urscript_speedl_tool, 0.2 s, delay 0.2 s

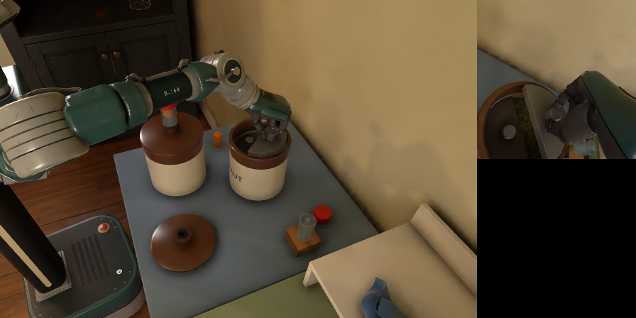R 84 544 608, 8 100 1, 97 -8 25, 6, tips 15 32 124, 15 62 125, 7 45 63, -10 43 56, -22 42 51. Camera 1491, 1 72 69, 100 -1 0

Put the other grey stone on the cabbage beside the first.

speedl(in_tool([0.004, -0.006, 0.046, 0.00, 0.00, 0.00]), a=5)
rq_move(255)
set_thumb([0.000, 0.000, 0.000])
set_index([0.000, 0.000, 0.000])
set_middle([0.000, 0.000, 0.000])
set_ring([0.000, 0.000, 0.000])
set_little([0.000, 0.000, 0.000])
